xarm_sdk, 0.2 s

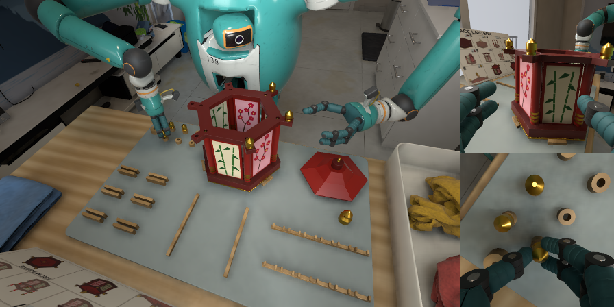R 340 -168 830, 0 0 -100, 71 71 0, 6, tips 0 -12 145, 12 12 146, -12 11 147. L 302 296 935, 50 -86 0, -86 -50 0, 89, tips 0 54 145, 12 -53 146, -12 -53 147. Base. Camera 796 265 1340, -62 -27 -74, -33 94 -7
right.set_servo_cartesian([340.0, -167.8, 830.0, 179.8, 0.1, 135.0])
right.set_gripper_position(43)
right.move_thumb(0.0, -12.1, 145.0)
right.move_index(11.5, 11.9, 146.3)
right.move_middle(-11.5, 10.8, 146.7)
left.set_servo_cartesian([301.6, 296.2, 935.1, 26.1, -89.9, 94.1])
left.set_gripper_position(601)
left.move_thumb(0.0, 53.6, 145.2)
left.move_index(11.5, -52.6, 146.5)
left.move_middle(-11.5, -52.8, 146.8)
base.move(0.0, 0.0, 0.0)

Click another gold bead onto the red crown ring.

right.set_servo_cartesian([340.0, -167.8, 849.0, 179.8, 0.2, 135.0])
right.set_gripper_position(0)
right.move_thumb(0.0, 3.7, 137.2)
right.move_index(11.5, -1.7, 140.6)
right.move_middle(-11.5, -2.4, 141.5)
left.set_gripper_position(604)
left.move_thumb(0.0, 53.9, 145.2)
left.move_index(11.5, -53.1, 146.3)
left.move_middle(-11.5, -53.4, 146.7)
base.move(0.1, 0.0, 0.0)
